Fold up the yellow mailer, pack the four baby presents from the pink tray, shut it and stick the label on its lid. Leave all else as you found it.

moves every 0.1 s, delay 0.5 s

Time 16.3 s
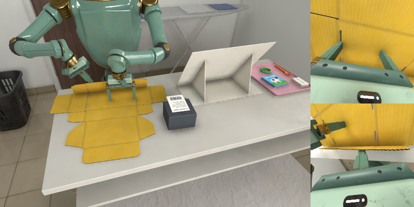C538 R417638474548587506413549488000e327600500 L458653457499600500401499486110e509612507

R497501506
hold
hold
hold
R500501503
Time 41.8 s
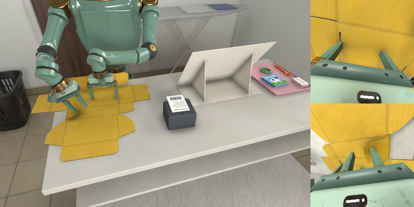C538 R414644429536593506408536483046e364607488 L435653460499600500401499487110e491610504

R480505497503499513500
R485511497503500511500
R488514497502500509500
R493510498501499505500
hold
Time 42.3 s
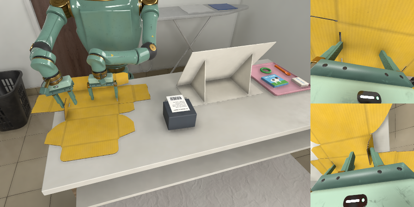C538 R402638427513599505402514482046e361600485 L435653460499600500401499487110e491610504

hold
hold
R500500500500500500497
hold
hold
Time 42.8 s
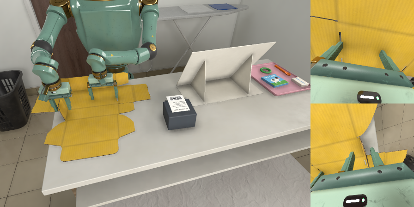C538 R397643426500600508402501482046e363599484 L435653460499600500401499487110e491610504

R500501499500500500497
hold
R500500500500500500497
hold
R500500500500500500497
hold
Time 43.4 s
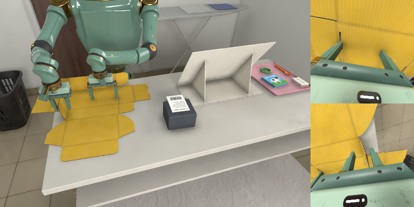C538 R397643426500600508402501482040e363599484 L435653460499600500401499487110e491610504

R500500500500500500497
hold
R500500499500500500497
hold
R501500500500500500497
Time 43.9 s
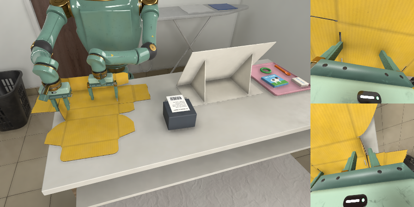C538 R397643426500600508402501482034e363599484 L435653460499600500401499487110e491610504

hold
R500500500500500500497
hold
R500501500500500500497
hold
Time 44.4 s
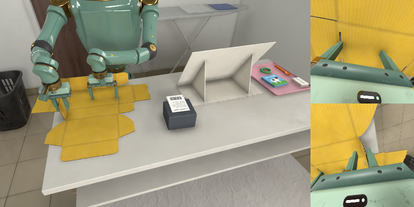C538 R397643426500600507402501482025e363599484 L435653460499600500401499487110e491610504

R500500499500500500497
hold
R500500500500500500497
hold
R500500500501500500497
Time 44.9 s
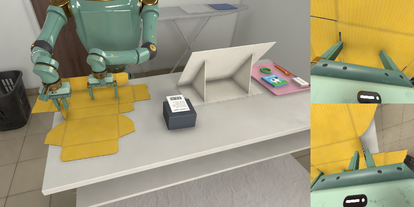C538 R397643426500600507402501482019e363599484 L435653460499600500401499487110e491610504

hold
R500500499500500500497
hold
R500500500500500500497
hold
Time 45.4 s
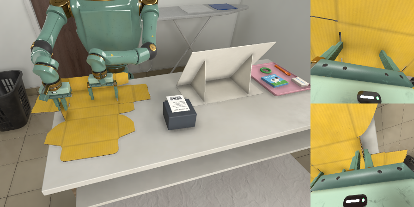C538 R397643426500600508402501482010e363599484 L435653460499600500401499487110e491610504

hold
hold
hold
R500500500500500500506 L501509501
hold
